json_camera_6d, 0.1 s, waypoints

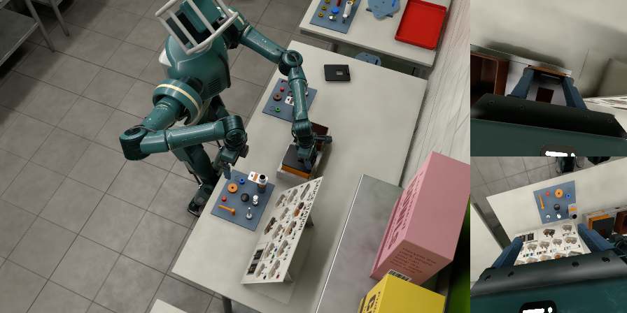R -1 19 1497, 2 51 86, 41 -79 46, 110. L 312 16 1779, 29 58 76, -38 80 -47, 58. Base. Camera 1679, -2 -51 -86
{"right": {"position": [-0.001, 0.019, 1.497], "rotation": [-0.913, -0.341, 0.223, 0.407, -0.788, 0.462], "gripper": 0.110}, "left": {"position": [0.312, 0.016, 1.779], "rotation": [0.880, 0.152, -0.449, -0.377, 0.799, -0.469], "gripper": 0.058}, "base": [0.000, 0.000, 0.000]}

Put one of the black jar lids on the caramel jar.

{"right": {"position": [-0.001, 0.020, 1.497], "rotation": [-0.913, -0.341, 0.222, 0.407, -0.788, 0.462], "gripper": 0.110}, "left": {"position": [0.313, -0.008, 1.761], "rotation": [0.877, 0.159, -0.454, -0.388, 0.791, -0.473], "gripper": 0.058}, "base": [0.000, 0.000, 0.000]}
